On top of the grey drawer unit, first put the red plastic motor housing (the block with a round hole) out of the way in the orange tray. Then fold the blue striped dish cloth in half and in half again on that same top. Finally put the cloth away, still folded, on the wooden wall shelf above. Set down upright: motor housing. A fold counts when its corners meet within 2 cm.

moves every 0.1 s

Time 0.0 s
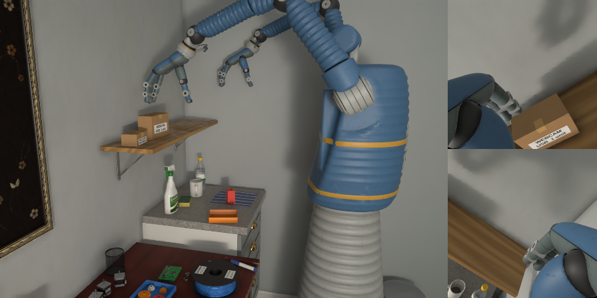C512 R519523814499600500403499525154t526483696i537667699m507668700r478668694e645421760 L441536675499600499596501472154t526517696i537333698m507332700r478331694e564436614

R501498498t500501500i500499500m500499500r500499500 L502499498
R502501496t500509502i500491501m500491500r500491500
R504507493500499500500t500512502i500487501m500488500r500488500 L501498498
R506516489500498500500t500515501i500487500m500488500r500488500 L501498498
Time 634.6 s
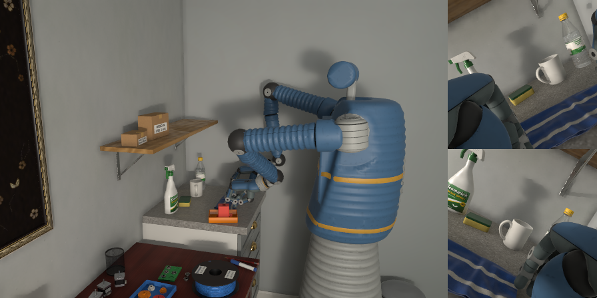C512 R525687789461592499411462523028t527548698i537602700m507602700r478602694e575533790 L517689730465592519588539475000t537430629i533432695m511430620r482435607e522578631

R502498503t499499500 L506476495i498492504
R501498503 L509474494
R501498503 L511475492
R501498502 L513477492i500498501e497490495
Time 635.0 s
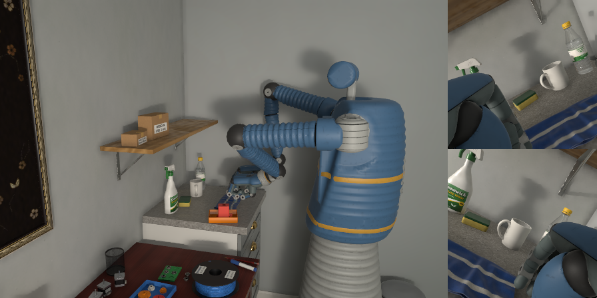C512 R526687791460592499411462523028t527548698i537602700m507602700r478602694e576533791 L520680728465592520588539475000t536431629i532424698m511430620r482435607e521572630

R501498501t500500501 L513479491
L513481491500501500500i500499500
L513484489500502500500
R501497499 L513486488501503500500
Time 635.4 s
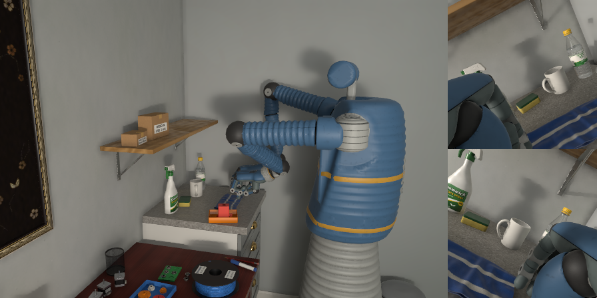C512 R526687791461592499411462523027t527549698i537602700m507602700r478602694e576533791 L524674725465592521588539473000t536431629i532424698m511430620r482435607e520569628

R501494499 L513486486501503500500i500498501
R501490499 L513487484501503500500
R501486499 L514487483500503500500i500499500
R503482499 L514488482500503500500
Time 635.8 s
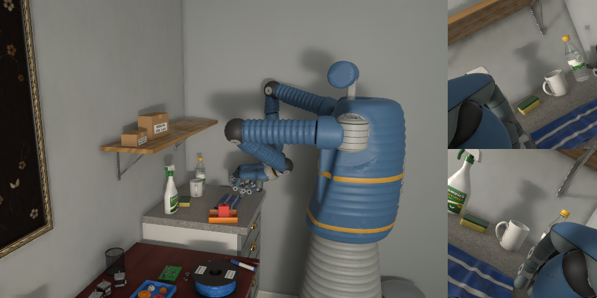C512 R526684791460592499411462524028t526548698i537602700m507602700r478602694e577531791 L528670720466591523587540471000t537430629i532424698m511430620r482435607e518565625

R503480499 L514488482500503501500
R504479498 L514489481500503501500
R505480497 L515490480500503500500i499498501e495496487
R507480496 L516491478501503500500
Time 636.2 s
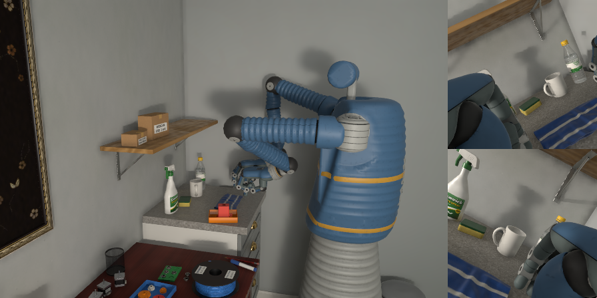C512 R527678791460592499411462524028t526548698i537602700m507602700r478602694e579524790 L533666714466591525585541467000t536431629i532424698m511430620r482435607e517562622

R509480495 L516492477501503500500i500499500
R510480495 L517494475501503500500
R511481495 L517494476500503501500
R511482495 L514496480500503500500i499498501
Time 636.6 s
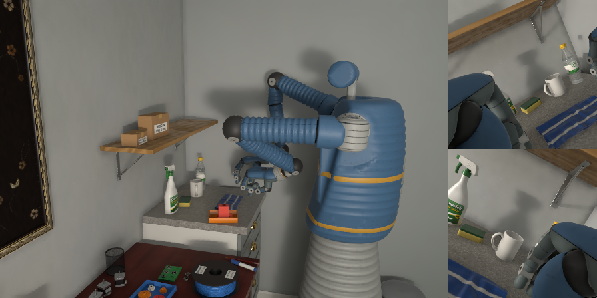C512 R530671790460592499411462523028t526548698i537602700m507602700r478602694e581518789 L539664706467590528584542465000t536431629i532424698m511430620r482435607e516562618

R510485494 L509497488
R507489496 Li500499500
hold
L501499499
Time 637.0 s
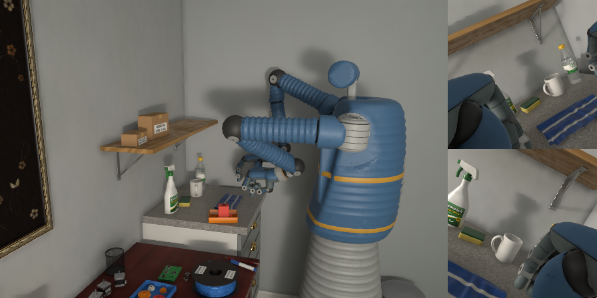C512 R532668789460592499411462523028t526548698i537602700m507602700r478602694e583515789 L540664704467590528583541464000t536431629i532424698m511430620r482435607e516561617

Li499498501
hold
R500498498t500497500i500503500m500503500r500503500 Li500499500
R498498497500502500500t500488500i500511500m500512500r500512500
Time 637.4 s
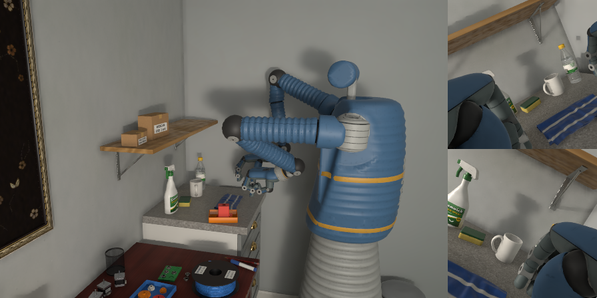C512 R532669789460592499411462524032t526546699i537604700m507604700r478604694e583515789 L540664704467590528583541464000t536431629i532424698m511430620r482435607e516561617

R494498497499505499500t500483500i500517500m500516500r500513500
R489498496499508497500i500513500m500513500r500513500 Li500498501
R485497494499511496500
R481496492500514495500 Li499499500
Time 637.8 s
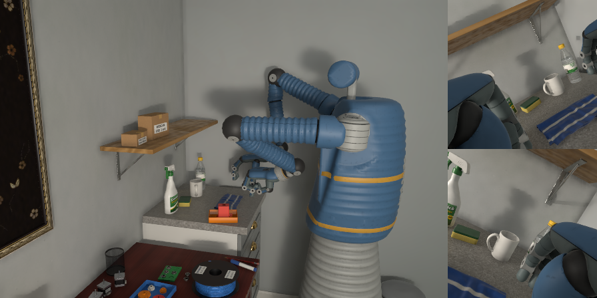C512 R529669789463593501412464531062t526531698i537619700m507619700r478619694e581513785 L540664704467590528583541464000t536430629i532423698m511430620r482435607e516561617

R478496491500517494500
R478497491500518494500
R479497491499518494500
R481497490499518494500
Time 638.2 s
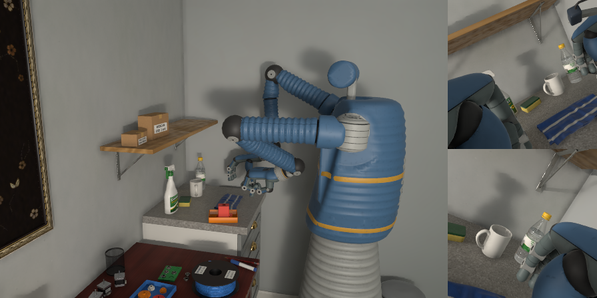C512 R521669786471596507419472552062t526531698i537619700m507619700r478620694e576508772 L540664704467590528584541464000t536431629i532424698m511430620r482435607e516561617

R482497490499518494500
R484497488500518494500
R486497487500518494500
R488497486499518495500
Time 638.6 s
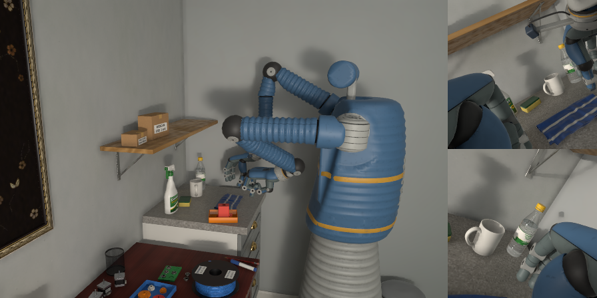C512 R516669783480597510431479569062t526531698i537619700m507619700r478620694e571505755 L540664704467590528584541464000t536431629i532424698m511430620r482435607e516561617

R490497486498518496500
R492498486498518497500e490502446
R492499487498518498500e490505447
R492499487498518498500e492506457
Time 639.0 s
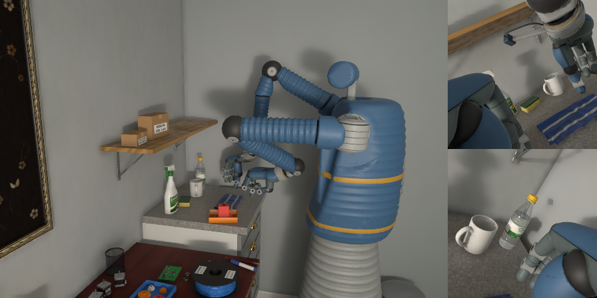C512 R514669779486599510448484584062t526531698i537619700m507619700r478620694e568504738 L540664704467590528584541464000t536431629i532424698m511430620r482435607e516561617

R492498487498518498500e494506475
R492499487497518497500e496506492
R493500487497518497500e496508506
R493501487497518497500e495510510
